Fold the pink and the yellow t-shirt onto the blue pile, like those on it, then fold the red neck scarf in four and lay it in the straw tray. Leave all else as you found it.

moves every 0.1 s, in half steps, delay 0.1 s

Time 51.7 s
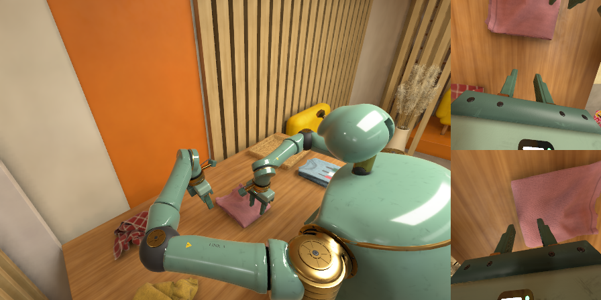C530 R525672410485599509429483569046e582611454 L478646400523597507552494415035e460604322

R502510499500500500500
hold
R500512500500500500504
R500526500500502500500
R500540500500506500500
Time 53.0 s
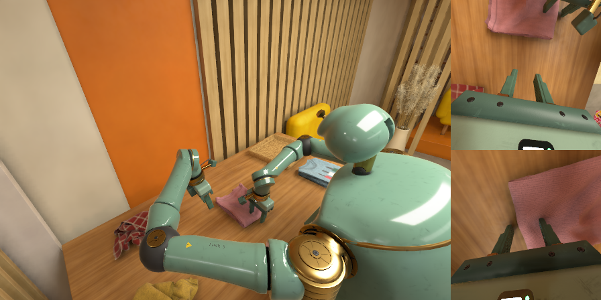C530 R524682410486599509433484572053e582618453 L478646400523597507552494415035e460604322

hold
hold
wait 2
R498510501500500500493
R495510503503500500486
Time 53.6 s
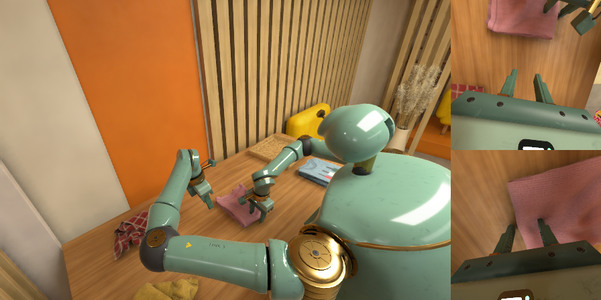C530 R524682410485598509433483572048e582618453 L478646400523597507552494415035e460604322

R496510505504500502500
R498510504503500505492
R496510505503500505500
R496510505506500505492
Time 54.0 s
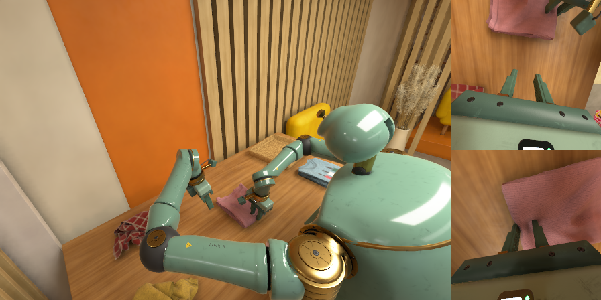C530 R523682412483598512434479572026e582618453 L478646400523597507552494415035e460604322

R495510506507500507500
R495510506507500507493
R495510506510500507500
R495512503511500509494
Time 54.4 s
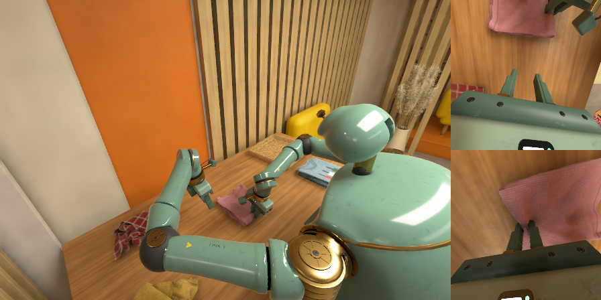C530 R522682413477595519435470570014e581616453 L478646400523597507552494415035e460604322

R495510503514500512500e492480496
R495510503515500514500e489470495
Re492480496
hold
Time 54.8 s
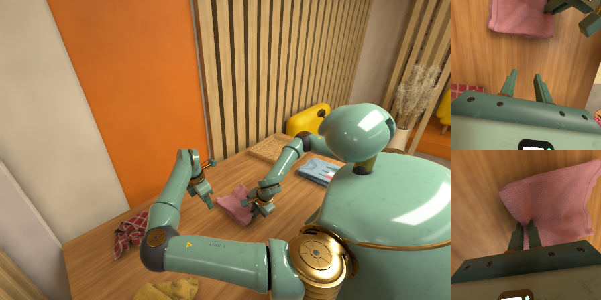C530 R520682414470591527438460567011e580613452 L478646400523597507552494415035e460604322

hold
hold
R500510500
R500510500500500500495e497490500
hold
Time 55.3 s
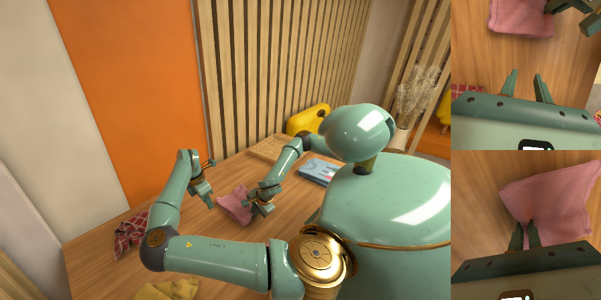C530 R520682414470591527438459567010e580612452 L478646400523597507552494415035e460604322

R500510500
hold
R500510500500500500495
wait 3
R500488503499500498500
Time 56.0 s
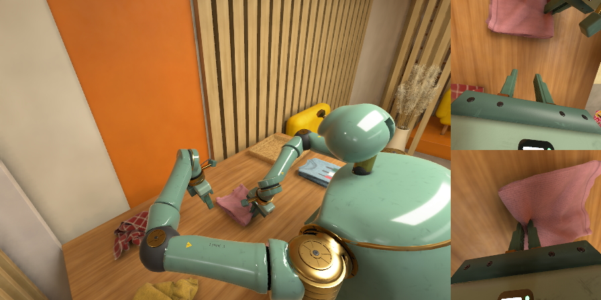C530 R520681414470591527438459567009e579610452 L478646400523597507552494415035e460604322

R497466507496500498500
R494458509495500496500
R493454510497500495500
R491450511498500497500
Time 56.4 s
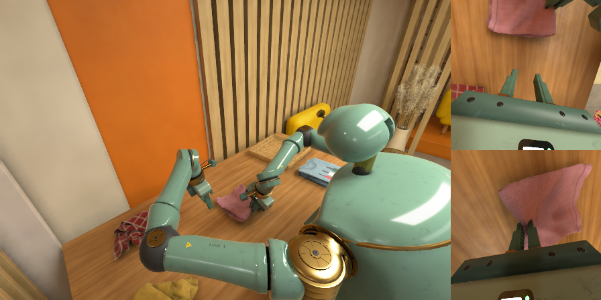C530 R519674416471592525437462568009e581606453 L478646400523597507552494415035e460604322

R491450511495500496500
R492452513494500495500
R490452514493500493500
R492450513490500490500
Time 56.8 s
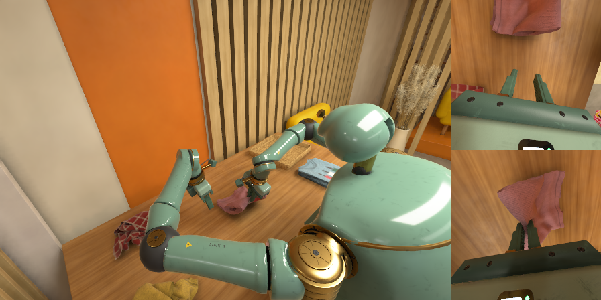C530 R517659419475595521436468569009e582596454 L478646400523597507552494415035e460604322

R494450512490500490500
R495450511490500493500
R496448512490500493500
R494446516490502490500
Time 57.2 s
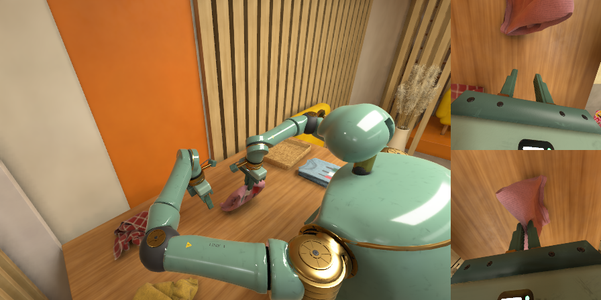C530 R516646421482597513434478571009e583589453 L478646400523597507552494415035e460604322

R492442516490500490500
R493440515491500491500
R496444512491500491500
R497472507
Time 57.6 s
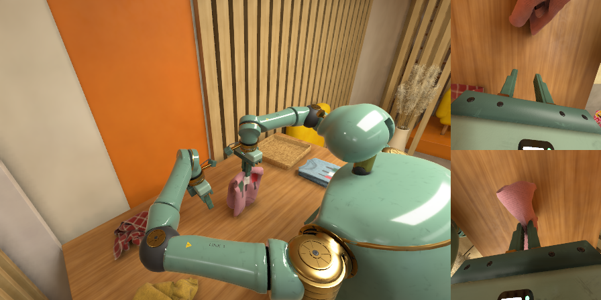C530 R515633424488599507433487573008e583582450 L478646400523597507552494415035e460604322

R500496503
hold
R502510499498500501500
hold
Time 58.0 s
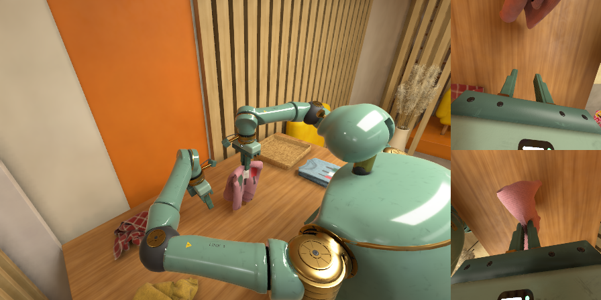C530 R514628425491599505432490573008e583579449 L478646400523597507552494415035e460604322

R500508500
R498498501e500484493 L502496499e503484500
R499482498e504456482 L502478499e508460497
R502466496503500500500e510438476 L503464498501500502500e512446496
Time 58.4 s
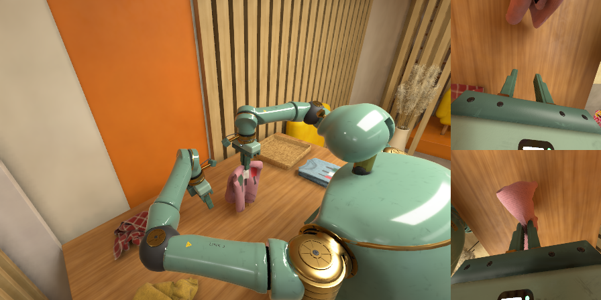C530 R514627426490599504432491573008e583578448 L478645400523597507552494415035e461602322

R505460497e510438476 L503462498e515444497
R502466499e508444477 L502468499e514446500
R497480502e506452481 L500480503e514452500
R498498501e504470488 L498498501e509470499
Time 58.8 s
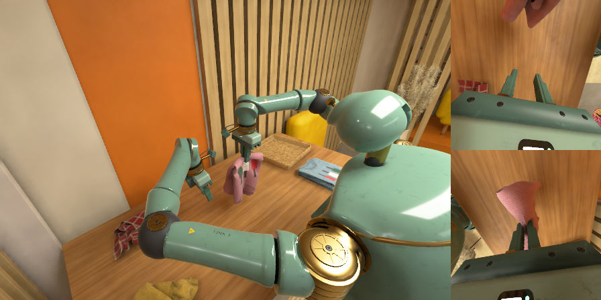C530 R514616425490599505432490573008e585562442 L478634400522597508552495415035e464587322

R500508500498500501500e502488496 L500508500499500498500
hold
hold
hold
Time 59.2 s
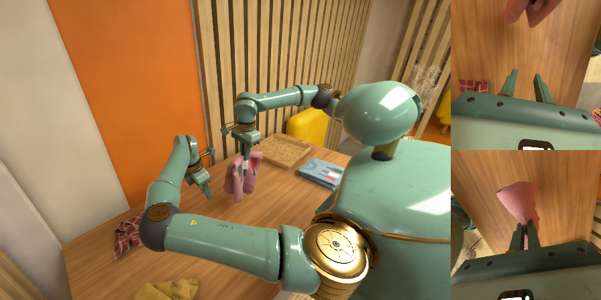C530 R514616425490599504432490573008e585560441 L478634400523597507552493415035e465586322

hold
hold
hold
hold
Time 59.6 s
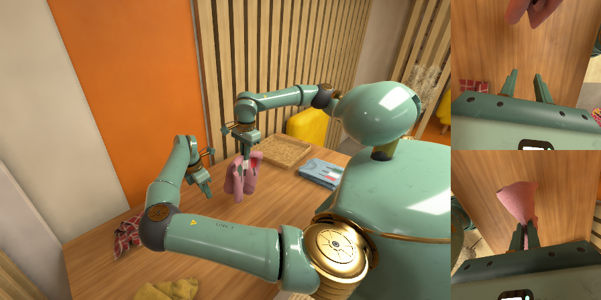C530 R514616425490599504432490573008e585560441 L478634400523597507552494415035e465586322

hold
hold
hold
hold
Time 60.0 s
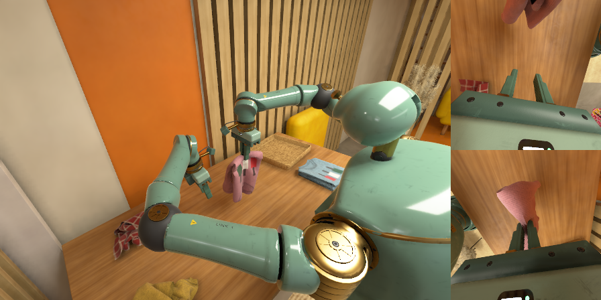C530 R514616425490599504432490573008e585560441 L478634400523597507552494415035e465586322

hold
hold
hold
hold
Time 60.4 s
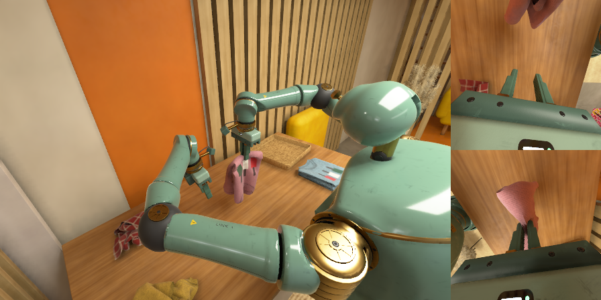C530 R514616425490599504432490573008e585560441 L478634400523597507552494415035e465586322

hold
hold
hold
hold
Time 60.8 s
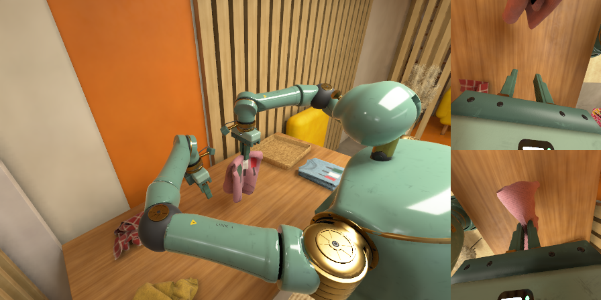C530 R514616425490599504432490573008e585560441 L478634400523597507552494415035e465586322

hold
hold
hold
hold
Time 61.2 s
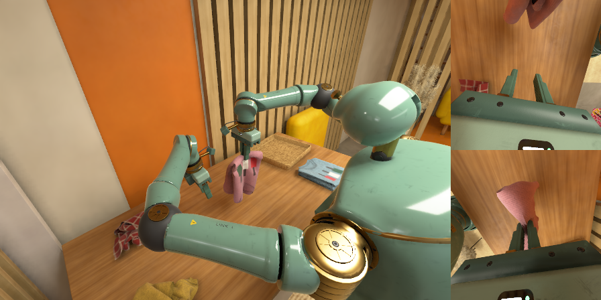C530 R514616425490599504432490573008e585560441 L478634400523597507552494415035e465586322

hold
hold
hold
hold
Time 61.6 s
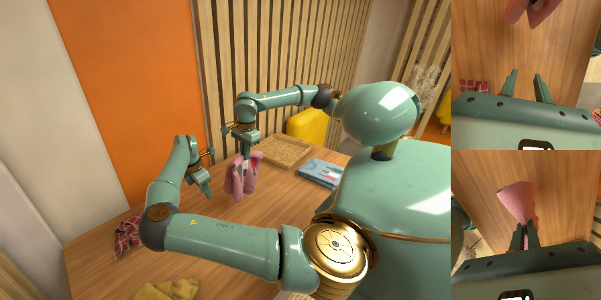C530 R514616425490599504432490573008e585560441 L478634400523597507552494415035e465586322

hold
R518506514499516498500
R532504528499532498500
R539506534497536500500
R539508531497536500500
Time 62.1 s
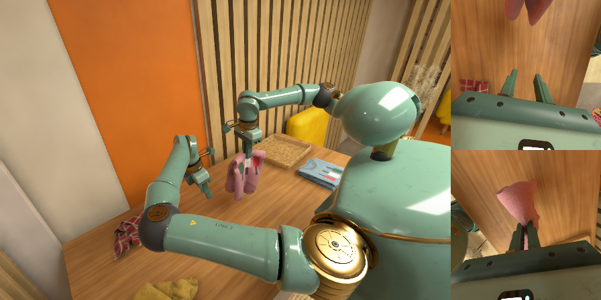C530 R517615428491599505442491581008e589560444 L478634400523597507552494415035e465586322

R539508531500538500500
R538506532500536500500
R538506532499536498500
R538508532499536498500
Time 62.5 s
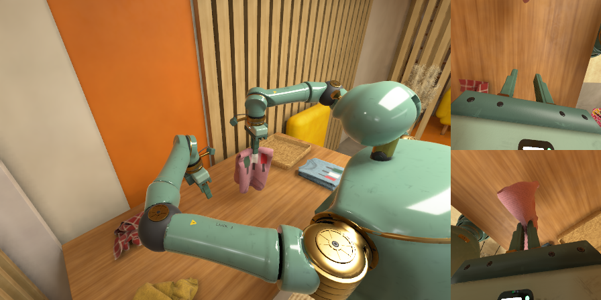C530 R526615436492600506470492595008e599560450 L478634400523597507552494415035e465586322

R536508531499536498500
R537508528497536500500
R537508528498536501500
R538510529500536500500
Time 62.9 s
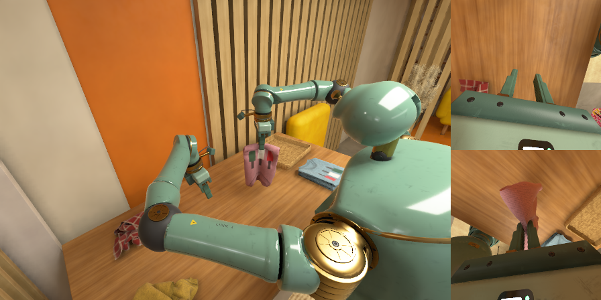C530 R533615442494600506494493600008e605561453 L478634400523597507552494415035e465586322

R535508529499536498500
R534506527499536498500
R537506528500536500500
R538508529500536500500
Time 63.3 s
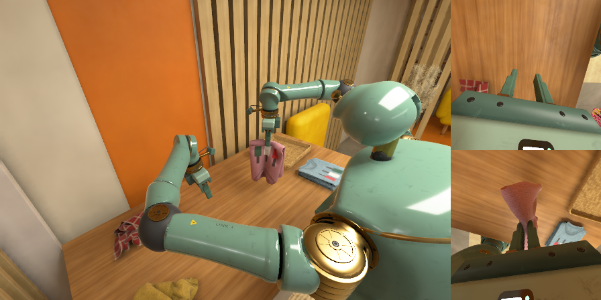C530 R541615449496600507522494597008e613561456 L478634400523597507552494415035e465586322

R536508531499536498500
R536510531499536498500
R538510529497536500500
R539510531498536501500
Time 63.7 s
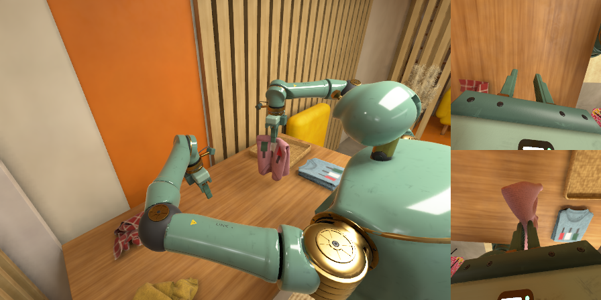C530 R549615456498600507548495588008e621563458 L478634400523597507552494415035e465586322

R538510529500538500500
R537508528499536498500
R535508529500536500500
R538508529501538502500
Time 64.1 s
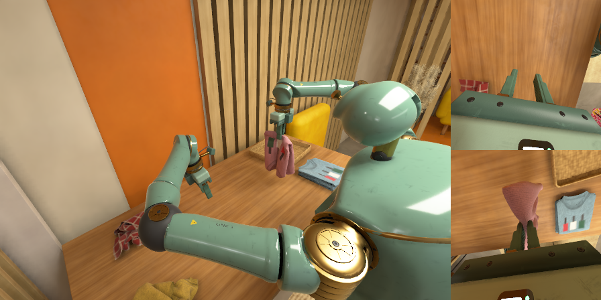C530 R557615463500600505570496571007e629564460 L478634400523597507552494415035e465586322

R539508527501536502500
R536508526500536500500
R536510526498536501500
R537510528500536503500
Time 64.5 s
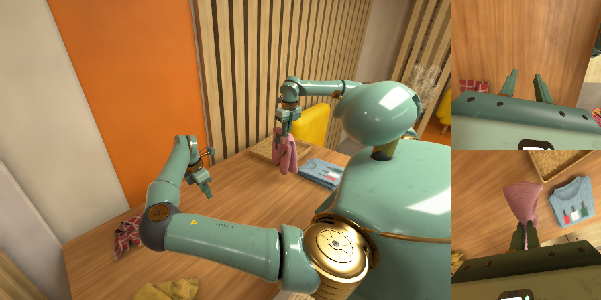C530 R564615469500600506588497548007e637566460 L478634400523597507552494415035e465586322

R537510528501536502500
R537510528501536502500
R537512528501536502500
R535512529500536500500
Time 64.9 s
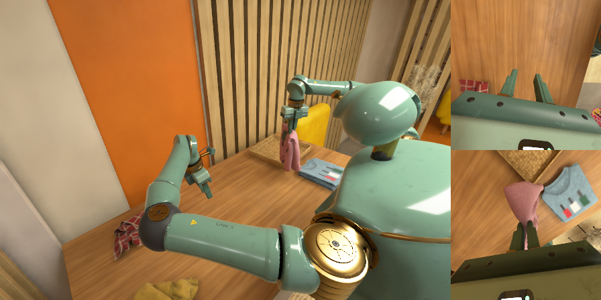C530 R572615476499600505598499522007e645569460 L478634400523597507552494415035e465586322

R537512528500536500500
R539512527501536502500
R539512527501536502500
R539512527500536503500
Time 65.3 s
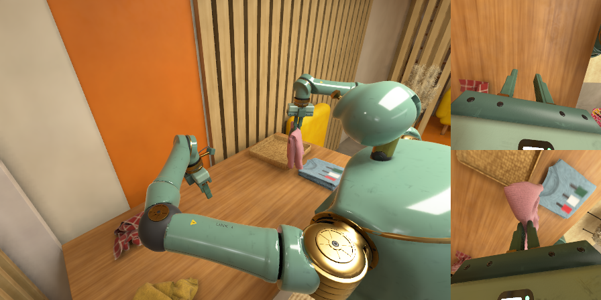C530 R580616483500600506600500494007e651571459 L478634400523597507552494415035e465586322

R537512528500536503500
R537514528501536502500
R537514525501536502500
R537514525500536500500
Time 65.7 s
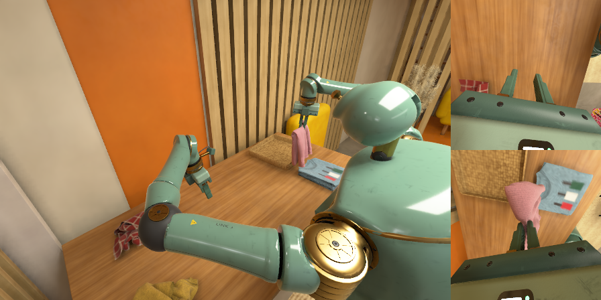C530 R589617491499600506593503463007e658575458 L478634400523597507552494415035e465586322

R537512528500538500500
R536512526501536502500
R536514526501536502500
R535514525500534503500
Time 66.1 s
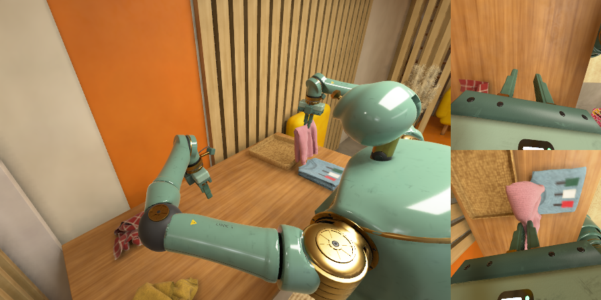C530 R596618496500600506581504441007e661577457 L478634400523597507552494415035e465586322

R522512514501520502500
R507508503500506500500
hold
hold
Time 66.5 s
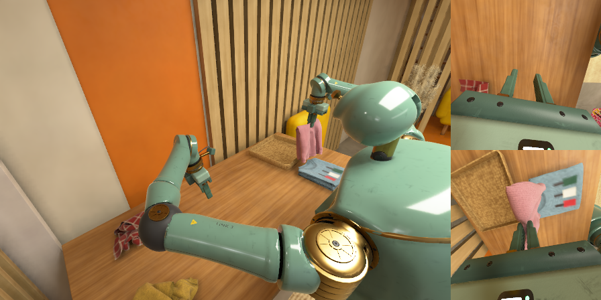C530 R601619500499600506570504429007e664578456 L478634400523597507552494415035e465586322

R502510499
hold
hold
hold
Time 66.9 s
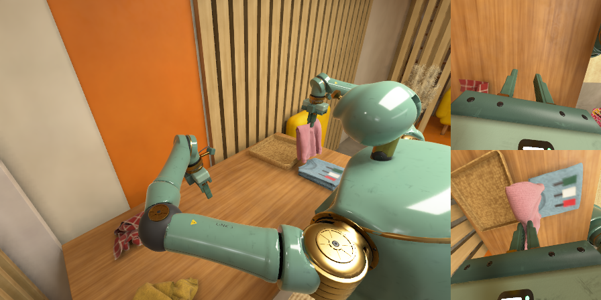C530 R601619500500600506570504429007e663578456 L478634400523597507552494415035e465586322

hold
hold
hold
hold
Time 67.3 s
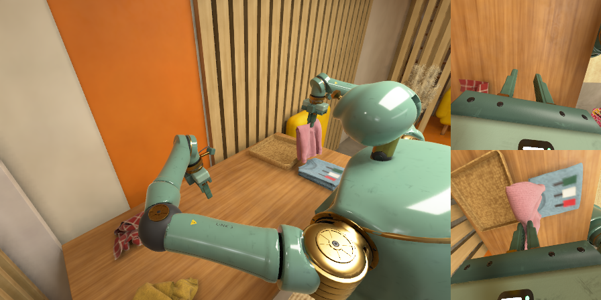C530 R601619500500600506570504429007e663578456 L478634400523597507552494415035e465586322

hold
hold
hold
hold
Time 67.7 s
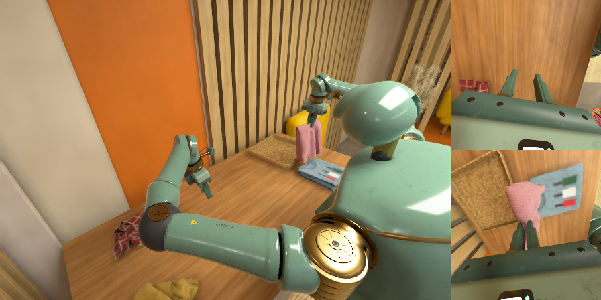C530 R600619500500600506570504429007e663578456 L478634400523597507552494415035e465586322

hold
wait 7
R487514509504500502500
R473518521505500504500
R475522520506500505500
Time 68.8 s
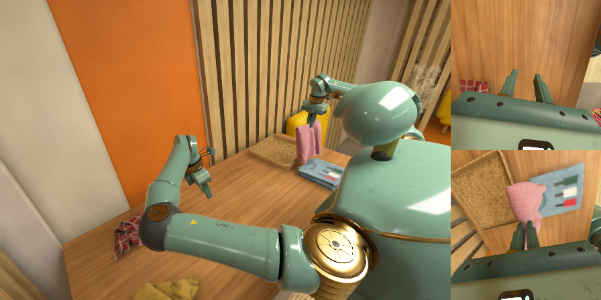C530 R598620502499600507571506429007e661578457 L478634400523597507552494415035e465586322

R482526513506498505500
R491528504506498505500
R496530501507500507500
R507536493509500509500
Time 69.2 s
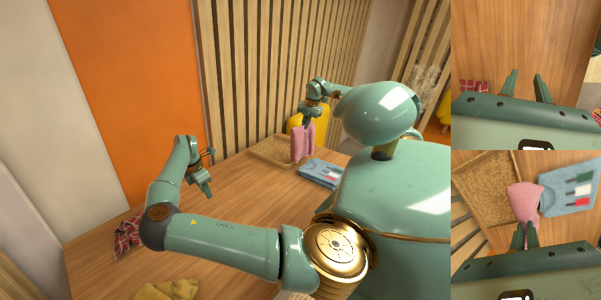C530 R595624504495599511571512431007e662581457 L478634400523597507552494415035e465586322

R517540483513500511500
R524542471514500512500
R529540465514500512500
R532538462513500511500
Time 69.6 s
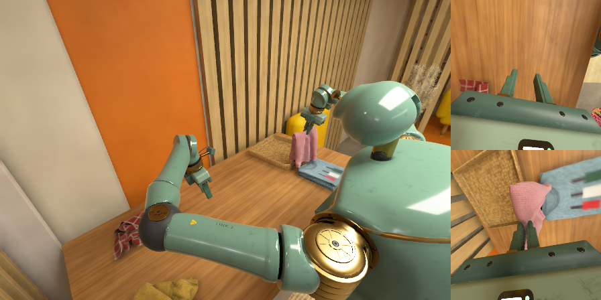C530 R597630501488597519570522432006e671586453 L478634400523597507552494415035e465586322

R535532460511500512500
R540528457510500510500
R542526456510500510500
R539528455510500510500e554534435
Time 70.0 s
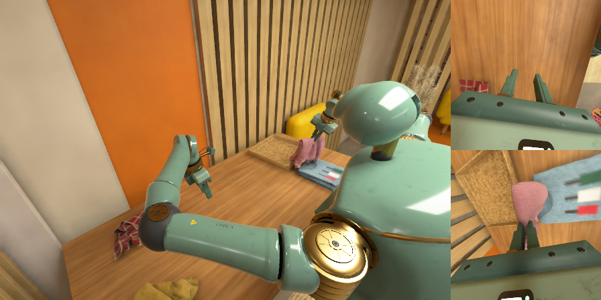C530 R606635492479593529567536435006e689594440 L478634400523597507552494415035e465586322

R539530458510500510500e549538434
R535534460510500510500e545536432
R532540462511500509500e540534428
R532546462511500509500e534534424
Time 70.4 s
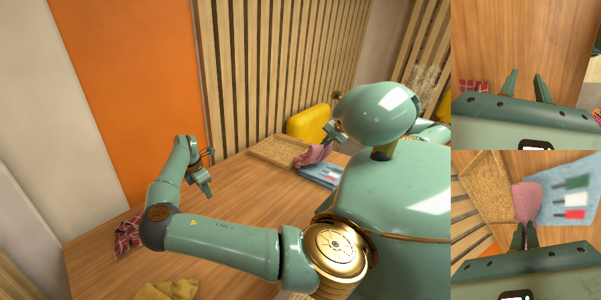C530 R613639484472589536564545438006e697600428 L478634400523597507552494415035e465586322

R531548464510500510500e533532418
R531552464510500510500e526536413
R527550466510500510500
R515532480506500505500
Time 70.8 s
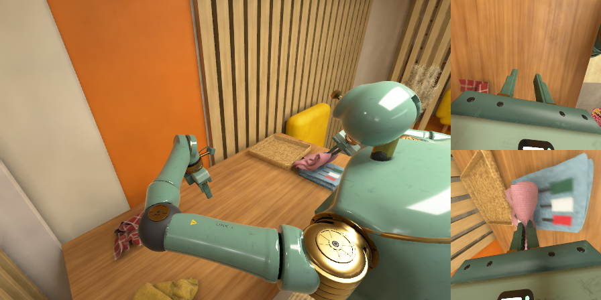C530 R621649475465583544560556442006e705610406 L478634400523597507552494415035e465586322

hold
R500510500
hold
hold
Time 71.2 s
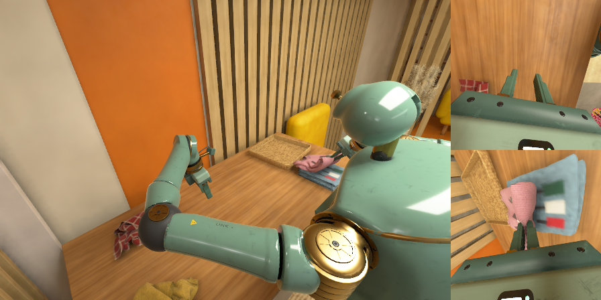C530 R622651473464581546559558443006e705610404 L478634400523597507552494415035e465586322

hold
R517530483505500504500
R533550467507500507500
R533554464509500509500e505510413
R525550470507498507500e504494433
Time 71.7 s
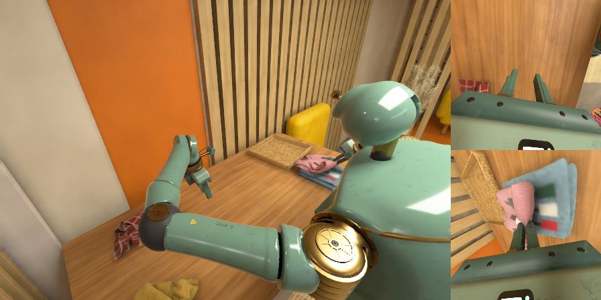C530 R626655470462579548557561445006e706612394 L478634400523597507552494415035e465586322

R518546477506500505500e505482455
R514540485505500504500e504480475
R512538489504500502500e504482488
R510536490502500503500e505484489
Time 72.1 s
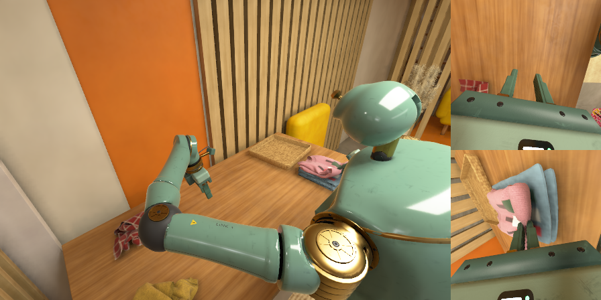C530 R630664465458575552555566449006e707609383 L478634400523597507552494415035e465586322

R507532493503500505500e501492492
R505528494e501496494
R502520496e502496499
R502514499500500500500e500500500
